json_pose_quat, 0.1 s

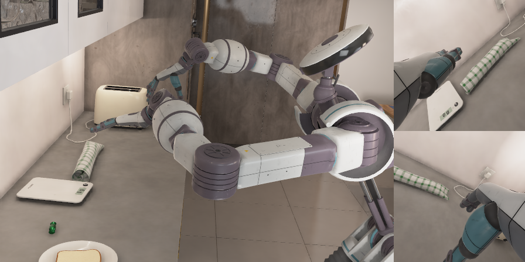R 702 -440 244, 0 -1 -100, 98 -21 0, 119, tips 22 -14 152, 30 130 154, 5 130 155. L 805 -32 156, 22 -11 -97, -91 33 -25, 33, tips 72 -128 92, 37 -177 119, 6 -186 131. Camera 523 1632 726, 2 -96 -28, -100 -4 7
{"right": {"position": [0.702, -0.440, 0.244], "rotation": [0.002, 0.776, 0.630, -0.002], "gripper": 0.119, "thumb": [0.022, -0.014, 0.152], "index": [0.030, 0.130, 0.154], "middle": [0.005, 0.130, 0.155]}, "left": {"position": [0.805, -0.032, 0.156], "rotation": [0.061, -0.568, 0.814, -0.108], "gripper": 0.033, "thumb": [0.072, -0.128, 0.092], "index": [0.037, -0.177, 0.119], "middle": [0.006, -0.186, 0.131]}}

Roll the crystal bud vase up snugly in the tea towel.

{"right": {"middle": [0.006, 0.130, 0.155]}, "left": {"position": [0.788, -0.007, 0.160], "rotation": [0.054, -0.554, 0.825, -0.094], "middle": [0.006, -0.190, 0.125]}}
